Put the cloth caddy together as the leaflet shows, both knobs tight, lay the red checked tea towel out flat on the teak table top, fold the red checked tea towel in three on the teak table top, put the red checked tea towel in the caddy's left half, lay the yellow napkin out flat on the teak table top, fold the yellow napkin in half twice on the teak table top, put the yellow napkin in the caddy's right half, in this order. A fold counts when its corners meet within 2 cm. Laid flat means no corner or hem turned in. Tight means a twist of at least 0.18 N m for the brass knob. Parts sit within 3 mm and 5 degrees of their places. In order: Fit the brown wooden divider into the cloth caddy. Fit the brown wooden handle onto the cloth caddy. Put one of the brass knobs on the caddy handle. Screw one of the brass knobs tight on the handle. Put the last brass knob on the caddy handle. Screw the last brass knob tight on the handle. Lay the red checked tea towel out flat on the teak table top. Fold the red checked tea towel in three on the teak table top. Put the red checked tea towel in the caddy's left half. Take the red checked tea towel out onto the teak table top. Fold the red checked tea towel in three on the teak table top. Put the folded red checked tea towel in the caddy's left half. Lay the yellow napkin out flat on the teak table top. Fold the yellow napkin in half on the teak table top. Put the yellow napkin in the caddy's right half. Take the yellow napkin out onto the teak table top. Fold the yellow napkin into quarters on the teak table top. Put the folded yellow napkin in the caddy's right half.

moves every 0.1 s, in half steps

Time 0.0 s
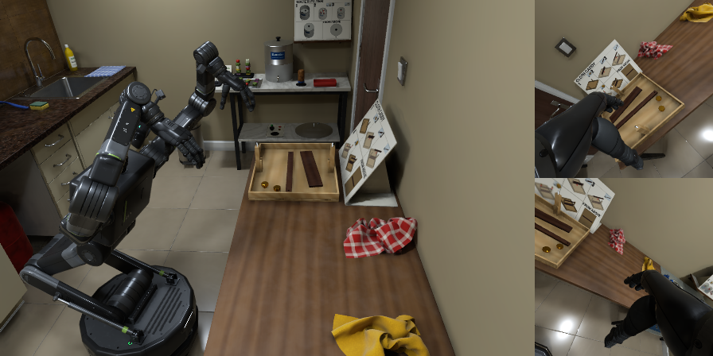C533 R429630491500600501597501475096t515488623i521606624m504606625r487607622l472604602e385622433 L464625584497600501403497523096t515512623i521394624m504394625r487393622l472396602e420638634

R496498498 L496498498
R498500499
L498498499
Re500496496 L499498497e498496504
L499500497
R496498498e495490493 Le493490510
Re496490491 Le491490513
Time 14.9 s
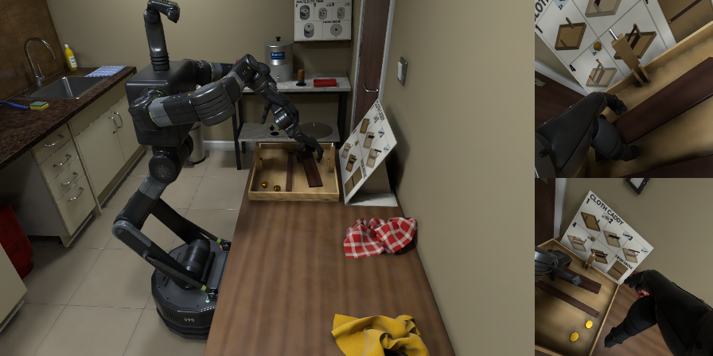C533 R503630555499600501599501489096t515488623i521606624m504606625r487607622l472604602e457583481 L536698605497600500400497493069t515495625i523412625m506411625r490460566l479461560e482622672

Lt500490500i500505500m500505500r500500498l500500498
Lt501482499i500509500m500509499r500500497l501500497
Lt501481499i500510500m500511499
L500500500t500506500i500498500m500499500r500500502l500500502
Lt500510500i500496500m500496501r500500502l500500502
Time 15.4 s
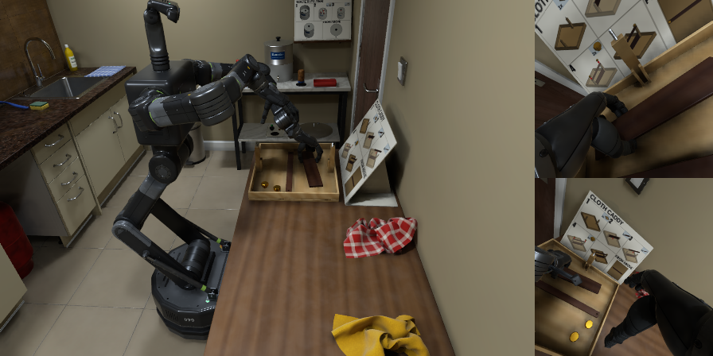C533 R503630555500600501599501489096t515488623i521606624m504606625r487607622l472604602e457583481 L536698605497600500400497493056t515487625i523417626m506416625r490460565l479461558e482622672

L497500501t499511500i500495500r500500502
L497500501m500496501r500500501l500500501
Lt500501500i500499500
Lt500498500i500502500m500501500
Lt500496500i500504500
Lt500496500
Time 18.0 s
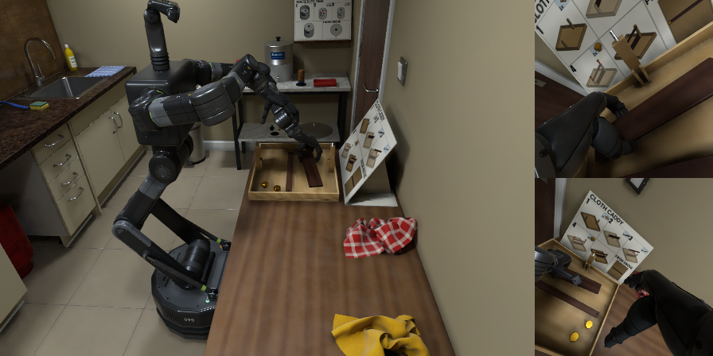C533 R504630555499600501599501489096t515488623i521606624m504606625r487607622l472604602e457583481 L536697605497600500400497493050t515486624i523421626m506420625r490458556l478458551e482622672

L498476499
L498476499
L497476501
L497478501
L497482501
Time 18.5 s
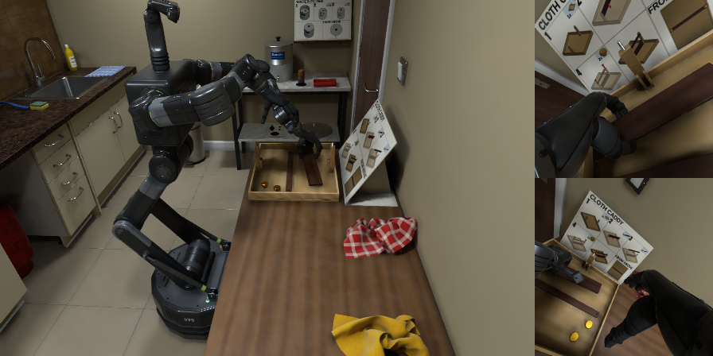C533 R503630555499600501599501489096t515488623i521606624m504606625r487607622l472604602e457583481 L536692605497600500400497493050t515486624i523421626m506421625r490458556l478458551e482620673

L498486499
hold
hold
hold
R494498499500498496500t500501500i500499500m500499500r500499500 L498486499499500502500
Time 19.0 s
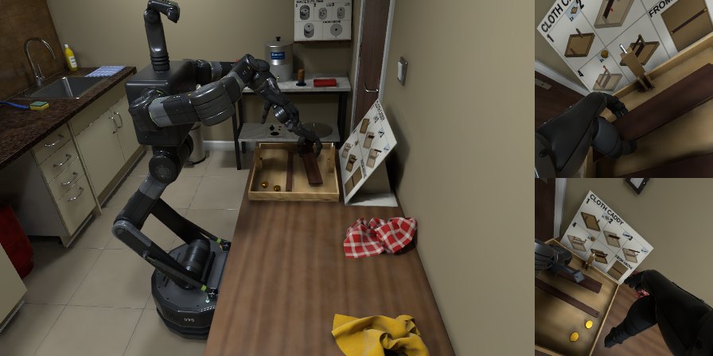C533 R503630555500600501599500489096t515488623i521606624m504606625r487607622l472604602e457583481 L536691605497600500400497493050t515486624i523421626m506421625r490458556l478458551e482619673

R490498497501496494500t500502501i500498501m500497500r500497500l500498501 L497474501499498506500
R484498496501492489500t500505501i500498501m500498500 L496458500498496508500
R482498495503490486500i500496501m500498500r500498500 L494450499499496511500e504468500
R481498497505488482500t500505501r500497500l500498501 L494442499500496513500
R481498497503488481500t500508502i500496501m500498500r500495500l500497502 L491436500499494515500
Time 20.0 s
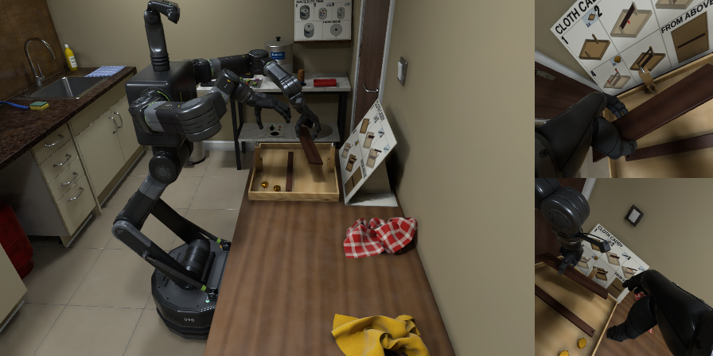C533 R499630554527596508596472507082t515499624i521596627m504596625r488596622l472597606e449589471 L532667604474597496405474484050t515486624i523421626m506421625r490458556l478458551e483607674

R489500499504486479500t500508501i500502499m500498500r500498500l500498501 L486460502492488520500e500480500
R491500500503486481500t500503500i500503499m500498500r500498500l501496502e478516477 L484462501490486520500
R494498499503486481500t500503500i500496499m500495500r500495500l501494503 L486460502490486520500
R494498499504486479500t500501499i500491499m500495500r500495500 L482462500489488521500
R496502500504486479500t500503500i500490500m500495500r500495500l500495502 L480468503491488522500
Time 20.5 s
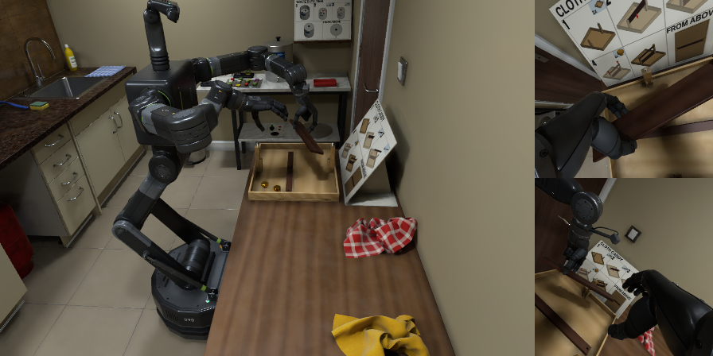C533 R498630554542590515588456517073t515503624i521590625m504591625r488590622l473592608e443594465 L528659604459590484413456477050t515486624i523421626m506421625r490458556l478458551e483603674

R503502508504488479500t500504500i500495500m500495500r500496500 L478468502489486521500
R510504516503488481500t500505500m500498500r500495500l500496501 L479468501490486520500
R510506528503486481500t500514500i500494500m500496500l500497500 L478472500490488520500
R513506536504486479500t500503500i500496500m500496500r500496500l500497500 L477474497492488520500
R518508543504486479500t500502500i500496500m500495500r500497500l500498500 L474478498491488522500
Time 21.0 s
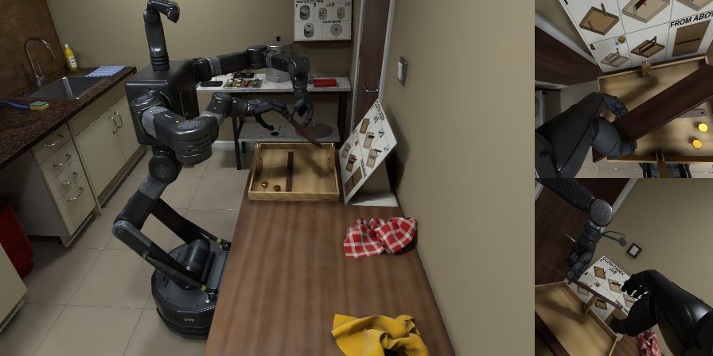C533 R501631560554581523577441525056t515513625i521583625m504585625r488584622l473586609e444601464 L522652603446579472426440472050t515486624i523420626m506421625r490458556l478458551e482602675

R523510546504488479500t500502500i500498500m500499500r500496500l500497500e533528524 L472480497489486521500
R523510546503488481500t500511499i500495500m500498500 L473486500490488520500
R523508543504488484500t500502500i500497500m500496500r500497500l500497500 L476488499492490516500
R518508534502490488500t500502500i500497500m500497500 L482494500494492512500
R514502525503494490500t500495500i501500500m500497500 L485492499494494511500
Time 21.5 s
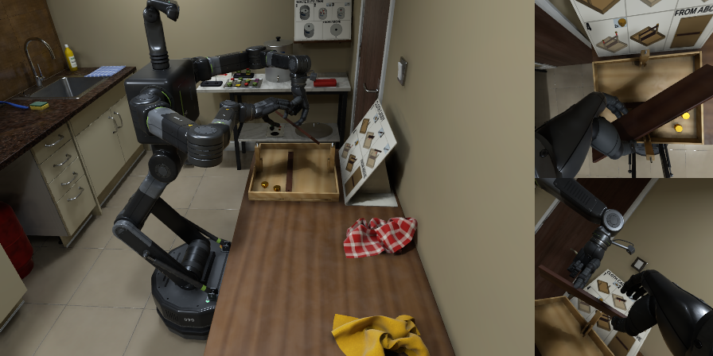C533 R507633571562573530566431530048t515517624i521579626m504581625r488580622l473582610e451608470 L516649602439569461438428470050t515486624i523420626m506421625r490458556l478458551e481603677

R506500514t500497500 Lt500470493i499516497r499499500
R500498504502498496500
hold
hold
hold
hold
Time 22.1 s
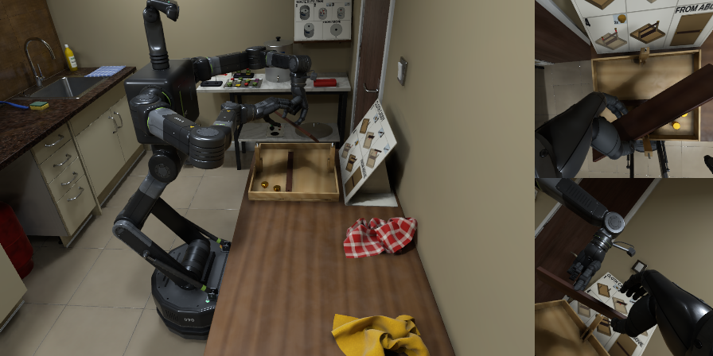C533 R508633572563571532564429530050t515514624i522579626m504580625r488580622l473582610e452610470 L516649602438567460439426470050t514486624i523421625m506421625r490457556l478458551e481603677

hold
R497496501
hold
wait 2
R500500504m500499500
R501504512t500501500m499500500r500499500l500499500
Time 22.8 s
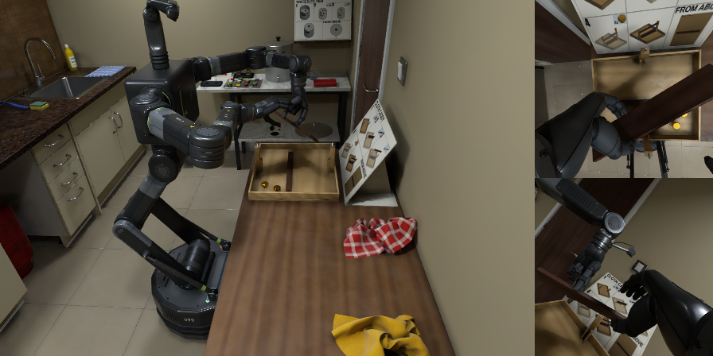C533 R508633572563571532564429530050t515514624i522579626m504580625r488580622l473582610e452609471 L516649602438567460439426470050t514486624i523421625m506421625r490457556l478458551e481603677

R503508520497502501500t500505500i499497500m500499500
R507510526t500502500i499498500m500498500r500498500
R509514530t500504500i500498500l500499500
R511518531t500501500i500498500m500498500r500498500
R512522529498500499500t500503500l500498500
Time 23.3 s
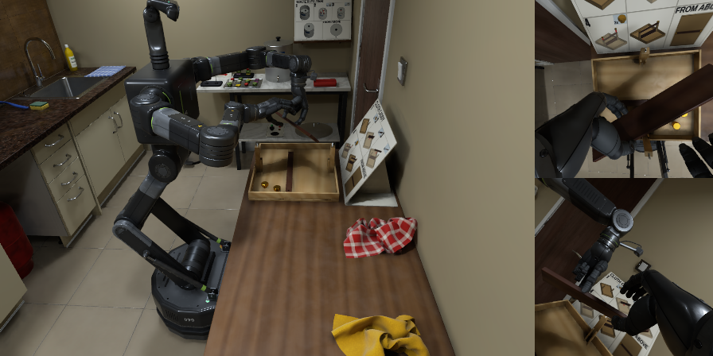C533 R510636578563572531565430531044t515518624i521577626m504577625r488578622l472580610e458612477 L516649602438567460439426470050t514486624i523421625m506421625r490457556l478458551e481603677

R513524527t500507499i500495500m500498500r500497500l500497500e523512530
R514522525t500501500i500499500m500499500
R515520524498502499500t500504499i500497499m500498499r500496500l500496500
R516522517t500499500i500499500m500498500r500498500l500499500
R519524515t500501500i500498500m500499500r500496500l500496500
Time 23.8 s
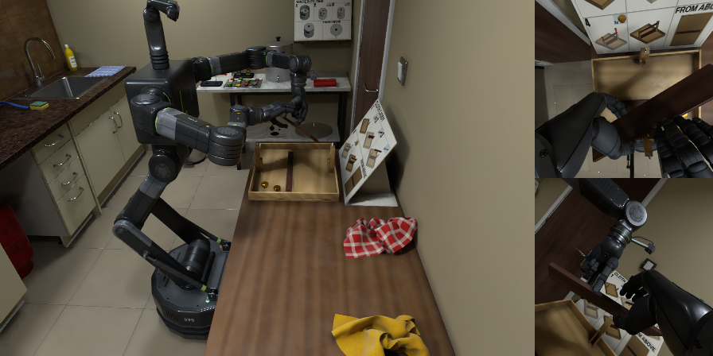C533 R515642585563572529565430531036t515523624i521573625m504575625r488574622l472576610e463616484 L516649602438567460439426470050t514486624i523421625m506421625r490457556l478458551e481603677

R520524510t500508499i500495500m500498500
R516522508t500502500i500497500m500496500r500497500l500497500
R513516505m500495500l500498500
R510510503t500499500i500499500m500500501
R504504502t500506499i500496499m500500499 Lt502470493
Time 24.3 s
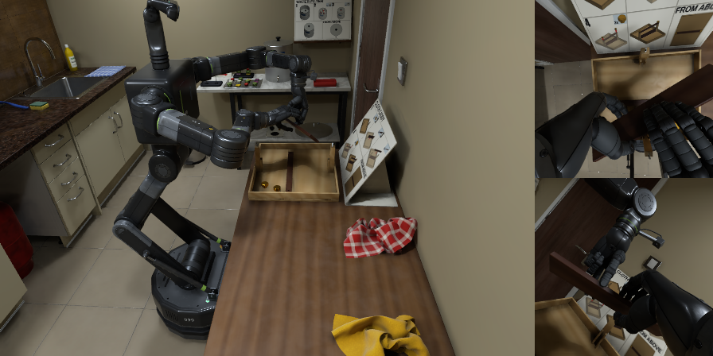C533 R519648587563572529565430531030t515525624i521569625m504570625r488570622l472572610e464620487 L516649602438567460439426470050t514486624i523421625m506421625r490457556l478458551e481603677

Rt500500501i500499500m500499500
Rt500503500i500498500m500497500
Rt500496501i500502501m500498501
hold
Rt500503500i500496500m500495500r500495500l500495500
Rt500504500i500494500m500494500
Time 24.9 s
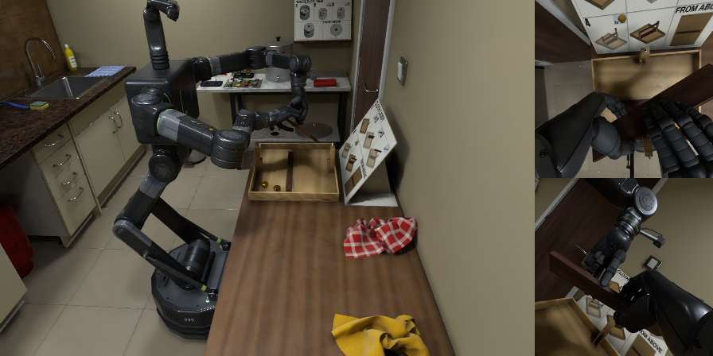C533 R519648587563572529565430531024t515528624i521566626m504567626r488568622l472570610e464620487 L516649602438567460439426470050t514486624i523421625m506421625r490457556l478458551e481603677

Ri500494500m500494500r500495500l500495500
Rt500504500i500494500m500494500r500495500l500494500
Ri500494500m500494500r500495500l500494500
Rt500503500i500494500m500494500r500495500l500494500
Rt500504500i500494500m500494500r500495500l501494500
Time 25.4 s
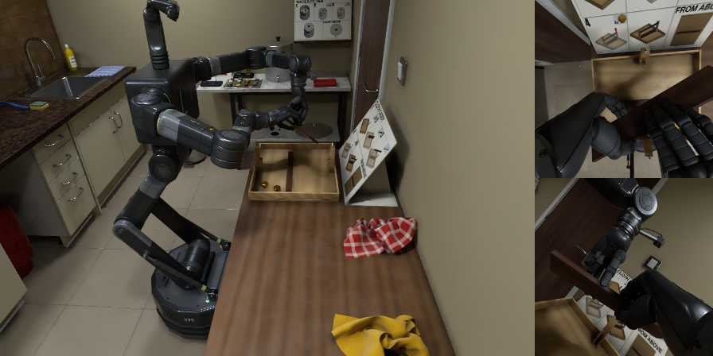C533 R519648587563572529565430531010t515533624i521557626m504557626r488560622l472561610e464620487 L516649602438567460439426470050t515486624i523421625m506421625r490457556l478458551e481603677

Rt500504500i500493499m500494499r500495500l501494500
Rt500499500i500498499m500494499r500495500l500494500
Rt501510496i500493497m500497498r500492500l500493500
Rt502522491i499489495m500496497
Rt503531486i499485493m500494496
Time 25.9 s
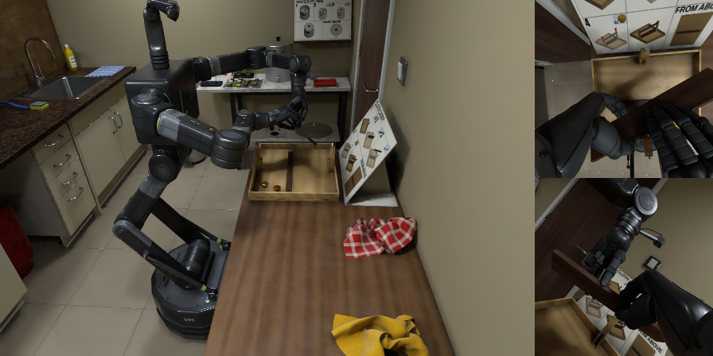C533 R519648587563572529565430531005t516534624i521554625m504554625r488553623l472552610e464620487 L516649602438567460439426470050t515486624i523421625m506421625r490457556l478458551e481603677

Rt503529488r501495497l501498499
Rm501494497r501494497
hold
Rr500495498
Ri497485494
L496498498t502477496i499512498m500513497
Lt500492499i500504499m500504499
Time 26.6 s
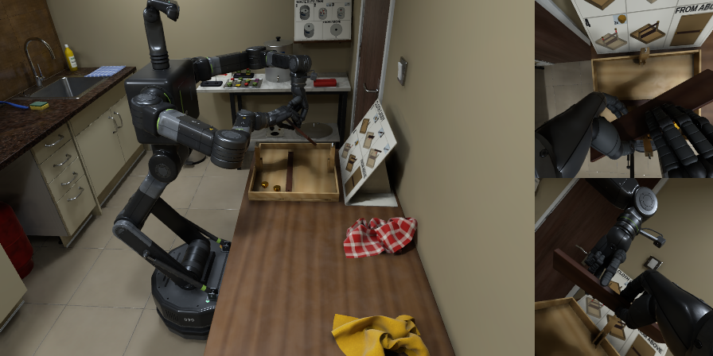C533 R519648587563572529565430532005t516534624i520554625m504554625r487552622l472551609e464620487 L516649602438567460439426470050t515486624i523421625m506421625r490457556l478458551e481603677

Lt500501500i500499500m500499500
Rr501494497 Lt500501500i500499500m500499500
Lt500502500i500498500m500499500
Lt500502500i500498500m500498500
R498498499500500500500 Lt500506500i500495500m500495500r500501501l500501501
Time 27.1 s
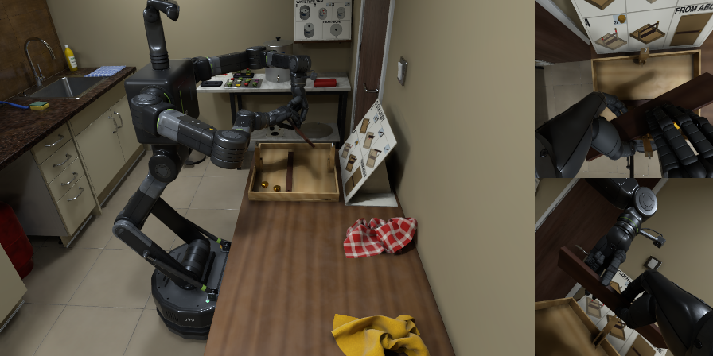C533 R519648587563572529565430532004t516535624i519555626m504553625r487551622l473550609e464620487 L516649602438567460439426471056t515489624i524418625m506418625r490457556l478458551e481603677

R498498499 Lt500510500i500490500m500488500r500502504l501503503
Lt500509500i500490500m500487500r500501504l500501504
Rt501527488i501482492m500495498r501497499 Li500495500m500493500r500501507l501502504
Lm500501500l501501505
Lr500501505
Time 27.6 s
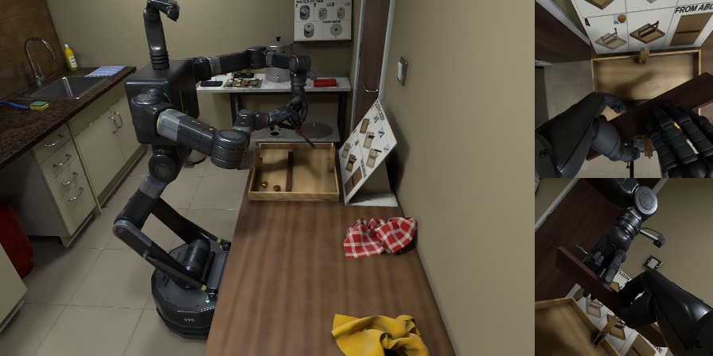C533 R519648587563572529565431532004t518534624i527553625m504553625r487551622l473551609e464620487 L515649602438567460439426471077t515499625i524408625m506406625r490459563l479461556e481603677

Rt498529487i493486493m500496498r501495497 Lr500500502l500500503
Lt500499500r500500502
Ll500500501
hold
Ri498483493r501497499 L500496500
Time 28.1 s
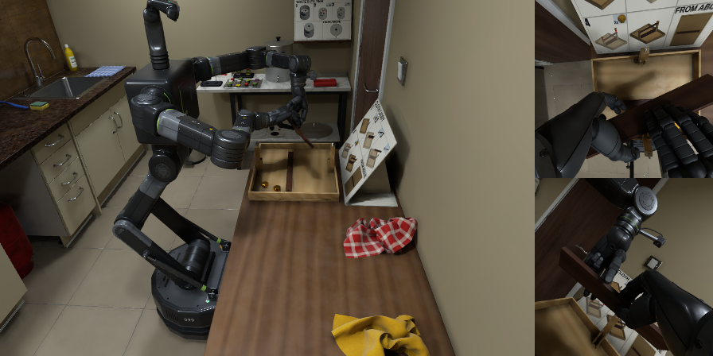C533 R519648587563572529565431532004t516535624i522555626m504553625r487550621l473550609e464620487 L515649602438567460439426471075t515498624i524408625m506408625r490460566l479461559e481603677

L503492504
L509484509
L514478516
L516474522
L513476527
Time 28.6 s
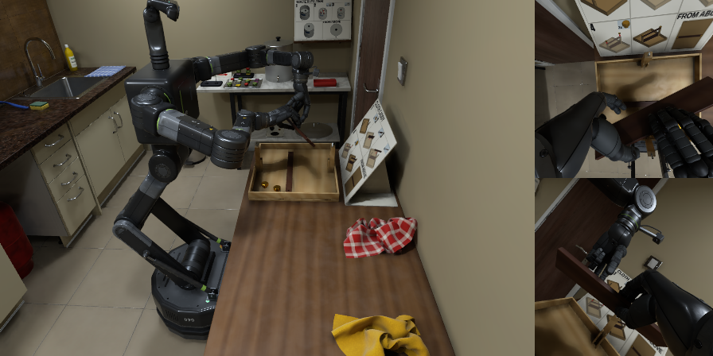C533 R519648587563572529565431532004t516535624i524554626m504553625r488551622l473550609e464620487 L518645605438567460439426471075t515498624i524408625m506408625r490460566l479461559e481602678

L508476529
Ri496483492r501495498l501499500 L503478533
L499482531
L497488523
L495492513
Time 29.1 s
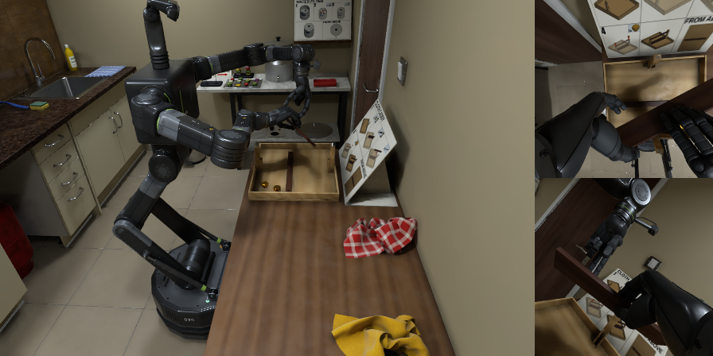C533 R519648587563572529565431532004t516534624i525554626m504553625r488551622l473551609e464620487 L520641613438567460439426471075t515498624i524408625m506408625r490460566l479461559e479600681

hold
Ri495482492r501495497
hold
hold
Rt502527488i503483492r500498499l499500500
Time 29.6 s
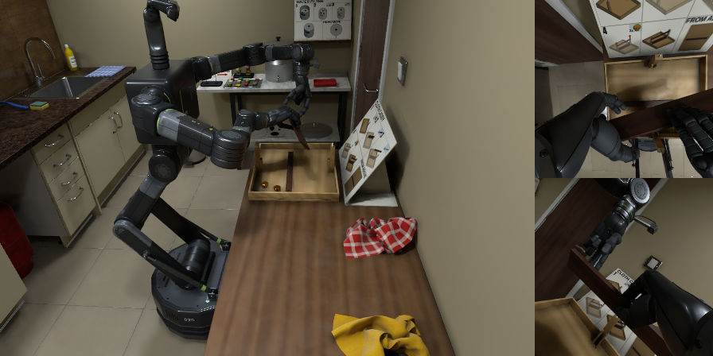C533 R519648587563572529565431532004t514535623i516555626m504553625r488549620l474550609e464620487 L520641614438567460439426471075t515498624i524408625m506408625r490460566l479461559e478600682

hold
hold
hold
R497496489499496502500e495484488 L497496501502502496500
R496494478496492503500 L495494504504504493500
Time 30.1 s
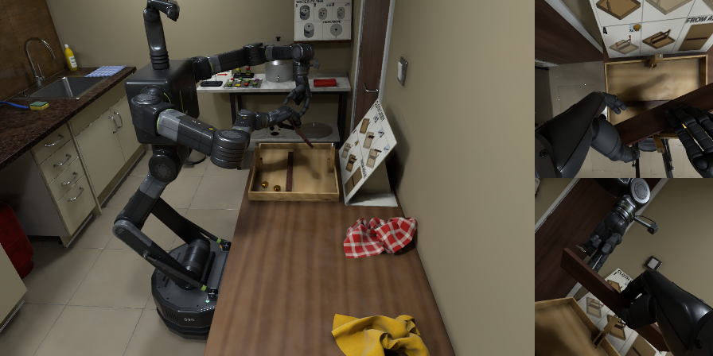C533 R519648586563572529565431532004t514535624i520555625m504554625r488551621l473550609e463619486 L520641614438568460439427471075t515498624i524408625m506408625r490460566l479461559e478600682

R494494461494486503500 L492492507505508487500t500496500i500502500m500502500r500500499
R490494450492482507500 L490490506505510482500t500498500r501500500
R490494441489478508500 L490490506506512480500t500497500
R490492436489476508500e448448439 L490492506507514479500t500494500i500503500m500504500r500500498l500499498
R490494436489474508500 L491494504507516479500t501500500i500501500m500501500r499500500l500500501
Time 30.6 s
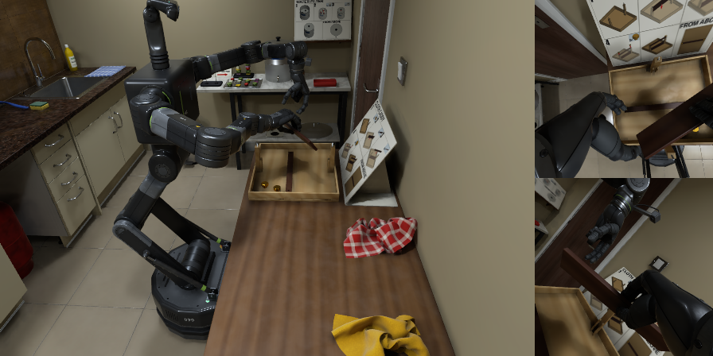C533 R517647575554578533562437547004t514535624i520555625m504554625r488551621l473550609e454610473 L518639616445578469426438473069t515494625i524410625m506411625r491460566l479461559e476599686

R491496439486474509500 L492496503508516477500t500501500i500501500l500500501
R492496446486474509500 L492496498508516477500r500500501
R495496450488476510500 L494500495508516477500m501500500
R497496453488476510500 L495508488507514479500t500495500i500502500m500503500r500500499l500500499
R496496460488474510500 L496516482507514479500t500498500m500502500r500501500l501500500
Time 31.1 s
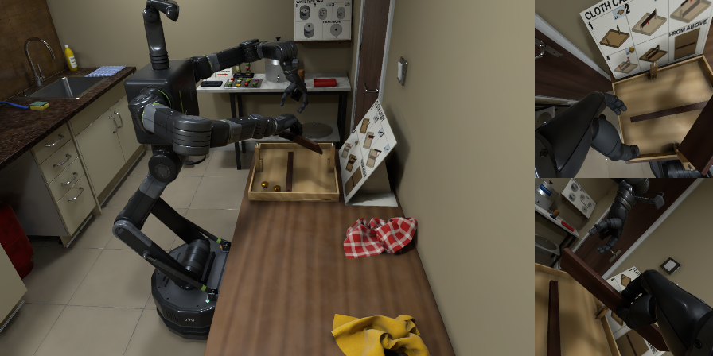C533 R516648561540585534554448566004t514535624i520555625m504554625r488551621l473550609e444595465 L518640615458589481413455481068t515494625i524411625m506412625r490460566l478461560e475598688

R498494465489474508500 L494524477508516477500t500497500r500501500e505500494
R498496470487476507500 L492528471508516477500t500493500i500504500m500504500r500500498l500500498
R497496471486476509500 L490532468508516477500t500499500i500501500m500501500r500499500l499500500
R496498473486474509500 L491536466507514479500t500495500i500503500m500503500r500499499l500500499
R498496474488474510500 L492536464507514479500t500503500i500501500m501500500r500500501l500500501
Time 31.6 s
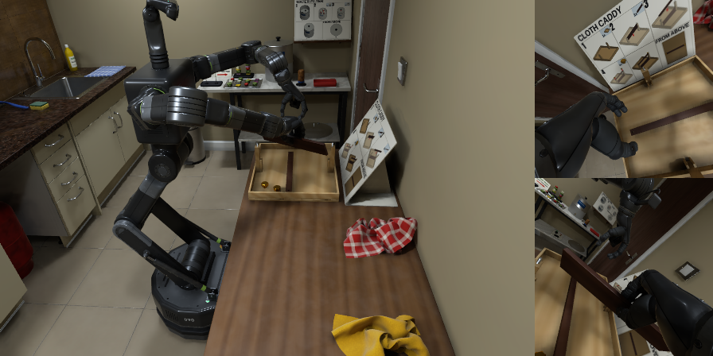C533 R515648553527591533540458581004t514535624i520555625m504554625r488551621l473550609e443578469 L517648608474596492404474491059t515489625i524415625m506415625r490460565l478461559e477599685

R498496474488474510500e509466525 L492538464507514479500t500501500i500502500m500501500r500500501l501500501
R500496475486476509500 L490538463506514480500
R498496474486476509500e511488517 L490542463504510484500t500499500i500502500m500502500e517514473
R498494478486476509500e513496514 L490544459502508488500t500496500
R498496478486474509500 L492550455503506490500t500499500i500502500m500502500
